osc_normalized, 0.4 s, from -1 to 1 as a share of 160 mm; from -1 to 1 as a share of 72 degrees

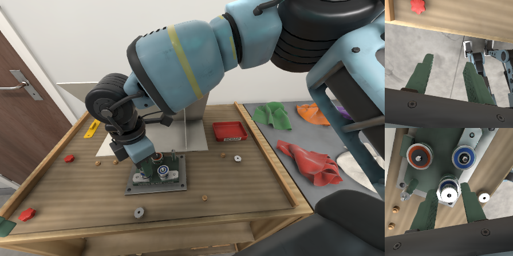R 449 26 960, 0 0 -100, -92 -38 0, 34. L 379 283 1004, 0 0 -100, -33 -95 0, 45. Base. Camera 203 -28 1290, 71 -25 -66, -33 -94 0

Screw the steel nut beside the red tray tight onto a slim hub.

[-0.004, 0.008, -0.010, 0.000, 0.000, 0.685, 0.38, 0.000, 0.000, 0.000, 0.000, 0.000, 0.000, 0.18, 0.000, 0.000, 0.000]
